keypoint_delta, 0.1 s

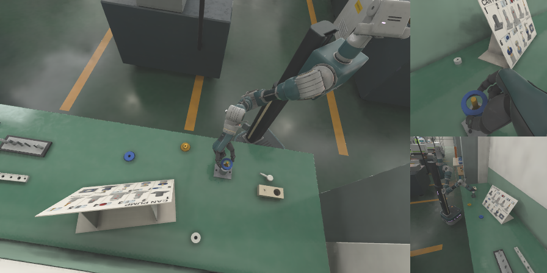R 164 829 310, 32 73 -60, -89 0 -46, 31, tips 15 16 125, 15 79 125, 6 45 63, -10 42 56, -22 42 51. Base. Camera 1753, 7 88 47, 100 -8 0

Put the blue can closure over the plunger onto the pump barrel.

R500523500486501493513501507t500509499i500492499m500500501r500500500l501500500 B500500500
